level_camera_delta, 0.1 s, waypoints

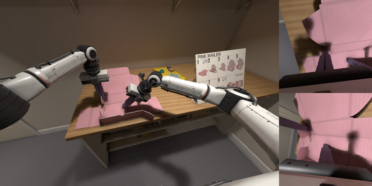R -92 421 379, -62 78 8, 78 60 20, 0. L -228 385 418, 0 100 0, 97 0 25, 2. Base. Head -14 40. Camera 1258, 0 64 77, 100 0 0

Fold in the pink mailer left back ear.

R501523495498500496500 L501500492521500506499 B500500500
